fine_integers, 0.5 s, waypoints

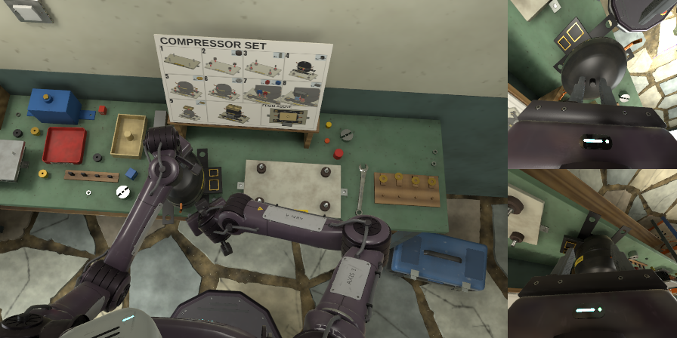R 429 29 123, 37 27 -89, -60 80 -1, 69. L 534 109 157, 0 0 -100, -81 59 0, 26. Base. Camera 147 -127 1339, 32 2 -95, 6 -100 0
42912,2920,12284,-8484,25372,2002,6904,53367,10851,15734,14216,-27972,48,2641,0,0,0

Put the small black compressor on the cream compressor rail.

46018,424,10967,-12711,24012,2939,9266,53485,10941,15788,18445,-25396,-54,2641,0,16,0
